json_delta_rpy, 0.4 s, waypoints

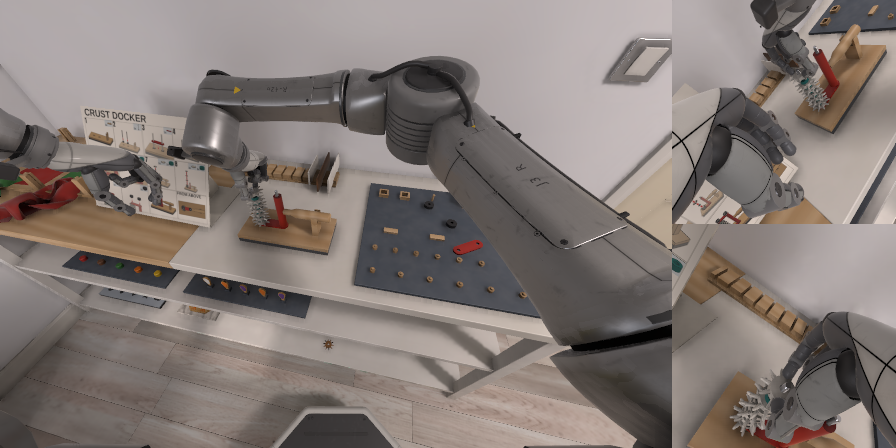R 627 220 144, 3 6 -100, 99 -16 1, 12, tips 17 34 125, 17 75 126, 7 49 68, -11 46 60. L 511 407 204, 0 0 -100, -78 62 0, 30, tips 15 -28 135, 26 -74 136, 7 -74 135, -11 -44 71. Base. Head 0 46. Camera 136 4 531, 70 0 -72, 0 -100 0

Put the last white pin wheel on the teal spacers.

{"right": {"position": {"x": 0.1, "y": 0.1, "z": 0.0}, "grip": 0.13, "thumb": {"thumb_x": -2.5, "thumb_y": -11.0, "thumb_z": 7.0}, "index": {"index_x": -0.5, "index_y": 4.5, "index_z": 6.0}, "middle": {"middle_x": 0.0, "middle_y": -1.0, "middle_z": 7.0}, "ring": {"ring_x": 0.0, "ring_y": -0.5, "ring_z": 5.5}}, "left": {"position": {"x": -0.1, "y": 0.2, "z": -0.1}, "thumb": {"thumb_x": 0.2, "thumb_y": 0.0, "thumb_z": 0.0}, "ring": {"ring_x": 0.0, "ring_y": -0.1, "ring_z": 0.0}}, "base": {"forward": 0.1, "left": 0.2, "turn_left": 0.0}, "head": {"pan": 0.1, "tilt": 0.0}}
